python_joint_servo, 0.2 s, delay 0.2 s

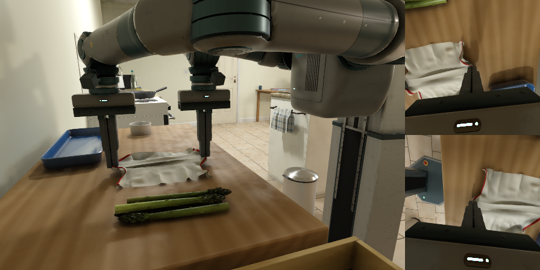R joints 100 -1 -103 102 -83 75 3, 470 123 32, 0 0 -100, 99 14 0, 2. L joints 92 28 -95 80 92 -86 -31, 702 169 33, 0 0 -100, 99 12 0, 2. Torso joints 674. Base. Camera 539 742 235, -10 -96 -24, -99 11 -2
right.servo_j([1.748, -0.009, -1.804, 1.784, -1.445, 1.309, 0.047])
right.gripper.move(0.002)
left.servo_j([1.599, 0.487, -1.660, 1.393, 1.606, -1.504, -0.543])
left.gripper.move(0.002)
torso.move(0.674)
base.move(0.000, 0.000, 0.000)

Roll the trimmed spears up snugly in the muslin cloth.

right.servo_j([1.743, -0.012, -1.807, 1.771, -1.446, 1.308, 0.037])
right.gripper.move(0.001)
left.servo_j([1.596, 0.491, -1.661, 1.407, 1.601, -1.499, -0.532])
left.gripper.move(0.000)
